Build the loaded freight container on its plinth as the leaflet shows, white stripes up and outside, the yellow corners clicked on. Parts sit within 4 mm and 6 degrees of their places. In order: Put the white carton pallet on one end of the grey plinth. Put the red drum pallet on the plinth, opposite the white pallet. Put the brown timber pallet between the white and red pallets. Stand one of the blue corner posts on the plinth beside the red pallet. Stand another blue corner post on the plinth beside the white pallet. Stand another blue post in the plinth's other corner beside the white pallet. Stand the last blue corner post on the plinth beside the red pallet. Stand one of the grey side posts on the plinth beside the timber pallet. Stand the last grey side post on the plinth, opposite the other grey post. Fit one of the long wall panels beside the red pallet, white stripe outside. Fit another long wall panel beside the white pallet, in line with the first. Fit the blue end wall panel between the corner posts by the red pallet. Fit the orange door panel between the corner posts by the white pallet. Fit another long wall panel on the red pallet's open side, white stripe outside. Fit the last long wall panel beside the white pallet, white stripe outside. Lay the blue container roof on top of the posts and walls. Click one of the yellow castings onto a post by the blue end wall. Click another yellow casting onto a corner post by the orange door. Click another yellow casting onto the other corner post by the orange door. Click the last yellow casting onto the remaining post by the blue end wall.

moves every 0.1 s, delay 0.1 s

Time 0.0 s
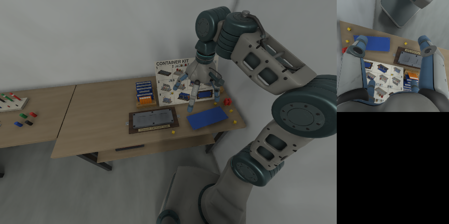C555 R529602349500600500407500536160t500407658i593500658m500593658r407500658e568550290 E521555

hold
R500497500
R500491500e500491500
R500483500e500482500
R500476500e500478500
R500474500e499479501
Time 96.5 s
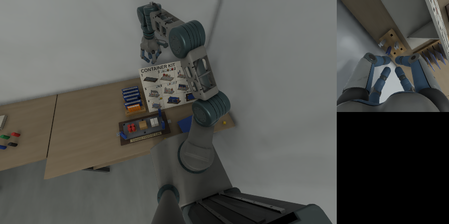C562 R472644424496599511407500462024t500478657i521500658m500521657r478500657e514569357 E483562

R499528512502507501500
R499515504
R500505501501501500500
hold
hold
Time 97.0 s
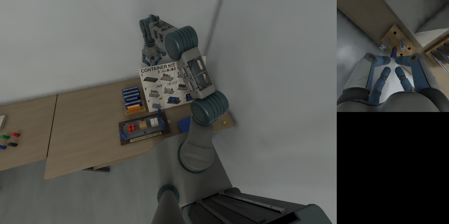C562 R472656430496599513404500474024t500478657i521500658m500521657r478500657e511575362 E483562

R499512501e500507502
R498523502e499512504
R498528503e497513506
R498526503e496511506
R499523503501499500500e497511505
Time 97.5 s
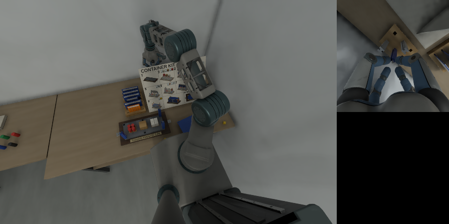C562 R471664431496599514403500474024t500478657i521500658m500521657r478500657e510579364 E483562

R499520503
R500511502
R500504500
hold
hold
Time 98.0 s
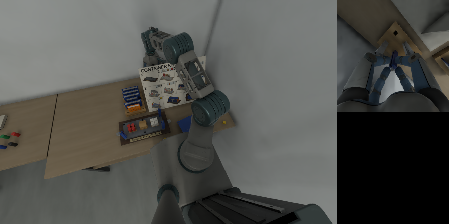C562 R471672432496599514404500473024t500478657i521500658m500521657r478500657e509583366 E483562

Rt500504500i495500500m500495500r504500500
hold
Rt500504500i495500500m500495500r504500500
Rt500504500i495500500m500495500r504500500
Rt500504500i495500500m500495500r504500500
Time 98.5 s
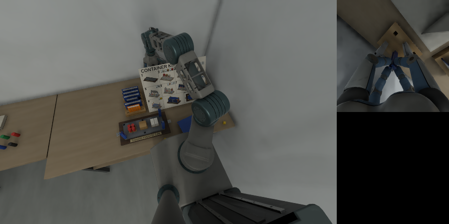C562 R471672432496599514404500473016t500482657i517500658m500517658r482500657e509583366 E483562

Rt500501500i499500499m500499499r501500500
Rt500504498i492500496m500492496r507500497
Rt500508495i486500491m500485491r514500492
Rt500511493i481500489m500481489r518500489
Rr517500490
Rt500510495r516500491
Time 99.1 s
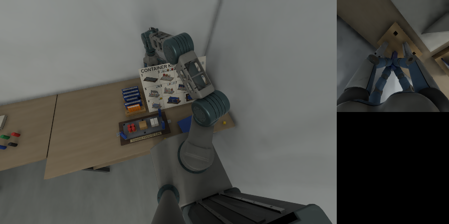C562 R471672432496599514404500473010t500485656i514500657m500514657r485500657e509583366 E483562

hold
hold
R500488500500501500500t500516491i474500483m500474483r525500484
R499476499500502500500t500521487i467500476m500467476r532500477
R492472496499505500500i466500476
R483474493498510499500m500467476
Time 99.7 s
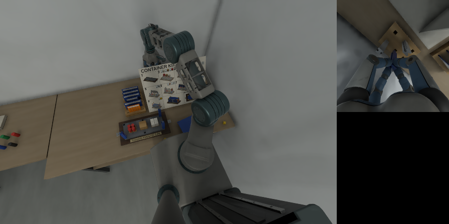C562 R469664432496599514403500477009t500486656i514500657m500514657r485500656e509580364 E483562

R474478489496515498500
R469479485496519498500
R466481479495524499500
R463481472495530499500
R462484463495535498500e472503487
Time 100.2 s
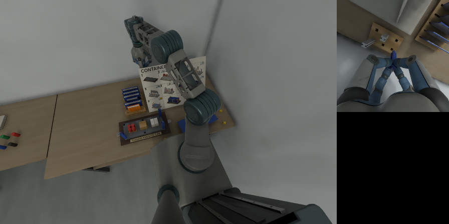C562 R455654424502600507401501510009t500486656i514500657m500514657r485500656e498579362 E483562

R463487456496538499500
R469490454498538501500
R474490453500537502500
R479490448502537504500e512491474
R482489442503537506500
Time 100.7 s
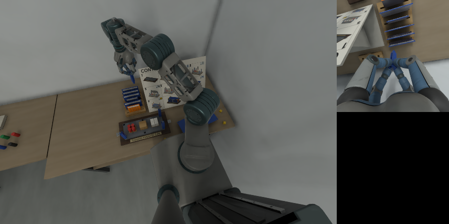C562 R438648399503600502430501571009t500486656i514500657m500514657r485500656e490577353 E483562

R490490438501533507500
R494493436499527507500
R496502436497517504500
R497512437493507501500m500466475
R496522440488502499500
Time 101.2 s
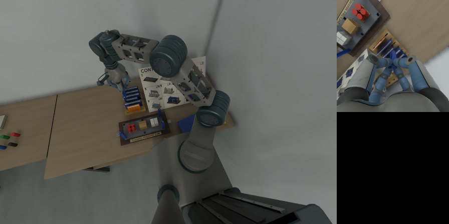C562 R433645366496600503471496596009t500486656i514500657m500514657r486500656e500569336 E483562

R497528444485500498500
R497531448484499499500
R498531454484499500500e488512508
R499528470489500500500
R501523486494500500500
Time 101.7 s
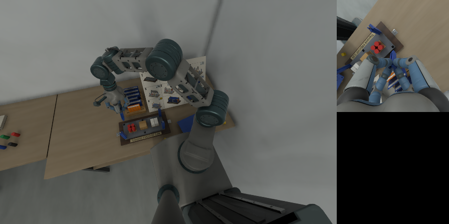C562 R431660339498598479472519594009t500486656i514500657m500514657r486500656e497571335 E483562

R501514494
hold
hold
hold
R501503500500500505500
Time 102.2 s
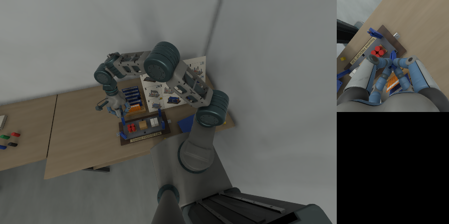C562 R431665336498597476472522593009t500486656i514500657m500514657r486500656e495574336 E483562

R502505500500500509500
R503505500500501507500
R501504500
R500503502500500501500
R502501505
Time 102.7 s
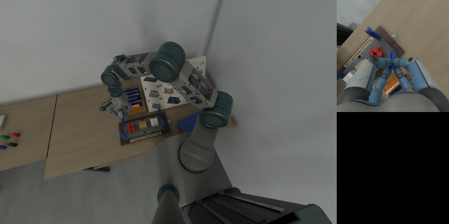C562 R431668336490597476471520594009t500486656i514500657m500514657r486500656e499573334 E483562

R503500505501500500500t500519488i466501475m501466474r531501478
R502500503503500499500
R498500496507500496500
R494501490510500494500
R491502485513500492500
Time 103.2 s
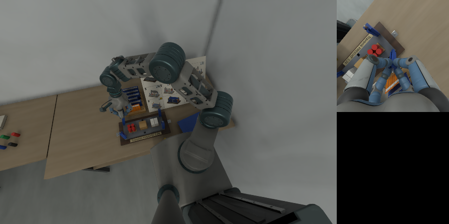C562 R431668337493598482471515595009t500486655i514500657m500514657r485500656e499573333 E483562

R490502483515500491500
R492505484514500492500
R494507487510500494500
R497506493506500497500
R499505498
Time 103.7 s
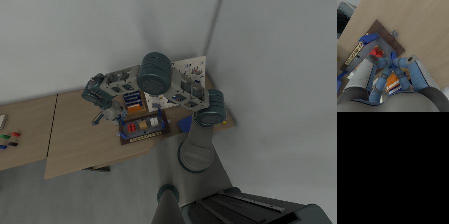C562 R428670330505600503472499596009t500486655i514500657m500514657r486500656e490573322 E483562

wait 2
Rt500518490i466501475m501465474r531501478
hold
Rt500514493i473501483m501473482r524501485
Rt500505498i490500495m500490495r509500496
Rt500499500i501500500m500501500r499500500
Rt500497500i503500500m500503500r497500500
R500501500t500496499i504500499m500504499r496500499
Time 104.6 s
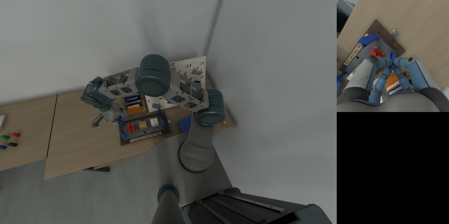C562 R428671330505600504472497596011t500485656i515500657m500515657r484500657e489574320 E483562

hold
Rm500502500r498500500
Rt500499501i504500501m500504501r498500501
Rt500498502i504500501r497500501
Rt500497502r497500501
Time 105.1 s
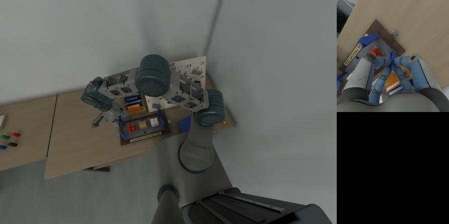C562 R428671330505600504472497596021t500480656i520500657m500520657r480500656e489574320 E483562

R500498500m500502500
R500487499
R500477500t500499500i501500500m500501500e506493499
R502476508e508494502
R505482520
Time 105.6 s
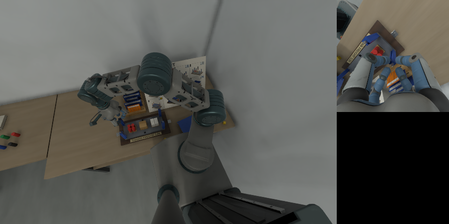C562 R428665330505600504472497596026t500478657i523500657m500523657r478500657e490572320 E483562

R510490537498500499500
R514497552497500498500
R514501562496500498500
R511501565496500498500
R509500567495500497500e494518538
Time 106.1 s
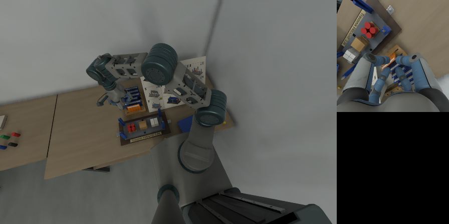C562 R434661355507600500472502596026t500477657i523500657m500523657r478500657e493572331 E483562

R507500567494501497500
R508500565495501497500
R510499561496501498500
R516498556497501499500
R522499554498501501500
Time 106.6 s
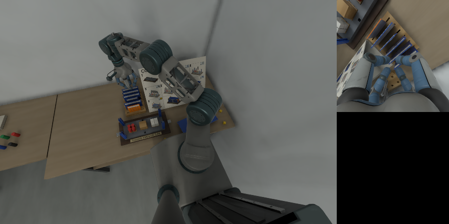C562 R439661389512599490473513595026t500477657i523500657m500523657r478500657e489582352 E483562

R529498548e513513523
R535497542501500503500e522509519
R542494538502500504500
R546490537503501505500
R546485530503501505500
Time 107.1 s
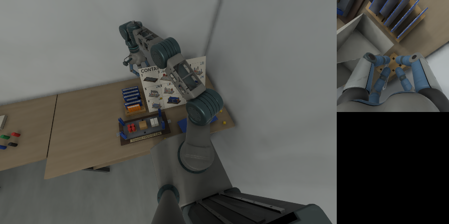C562 R457659413507599489473512596026t500477657i523500657m500523657r478500657e497587364 E483562

R543485522503500504500
R531493513
R517504506501500501500
R506506502e506505501
R502502501
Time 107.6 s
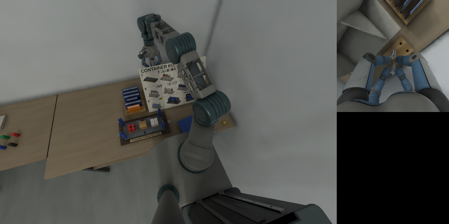C562 R473656421502600493473507596026t500477657i523500657m500523657r478500657e512583366 E483562

hold
hold
hold
hold
R500512499
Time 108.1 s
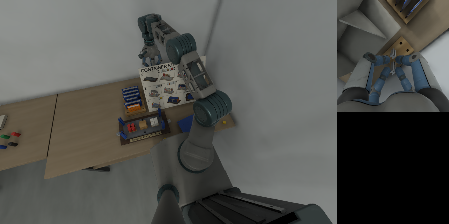C562 R474656422502600493473507596026t500477657i523500657m500523657r478500657e512584366 E483562

R500523498
R501527498
R501525498501500500500
R501524499
R500520499
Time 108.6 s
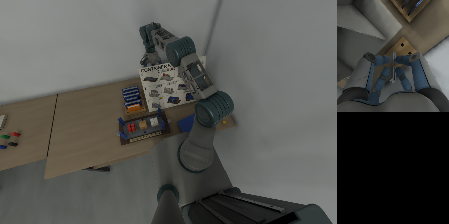C562 R474667421502600494473507596026t500477657i523500657m500523657r478500657e512587366 E483562

R500512500
hold
hold
Rt500505500i495500500m500496500r504500500
hold
Rt500505500m500495500
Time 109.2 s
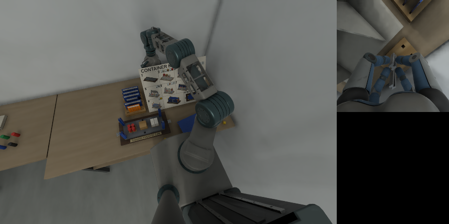C562 R474672421502600494473506596025t500478657i522500657m500522657r478500657e512589367 E483562

Rt500505500i495500500m500495500r504500500
Rt500505500i495500500m500495500r504500500
Rt500505500i495500500m500495500
Rt500499500i499500500m500501500
Rt500505497i493500496m500493496r506500497
